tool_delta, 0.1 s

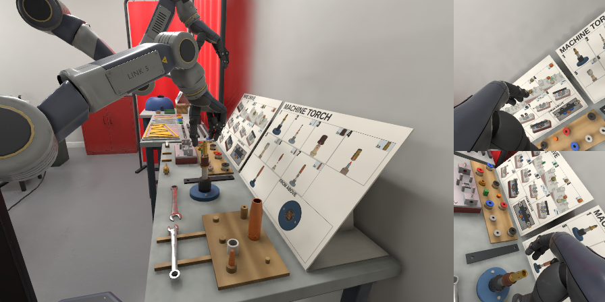R -55 154 570, 0 100 0, 54 0 84, 66, tips 15 7 124, 24 87 125, 6 87 125, -10 40 66, -22 39 59. L -64 -53 818, 0 100 0, -97 0 -23, 96, tips 15 12 123, 21 -106 124, 4 -106 125, -13 -107 122, -28 -104 102. Base. Camera 328, 1 32 95, 100 -4 0

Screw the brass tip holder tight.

R500500499499500492504t500499500i500501500m500501500r500500500l500500499 L500500500500500500500 B500500500
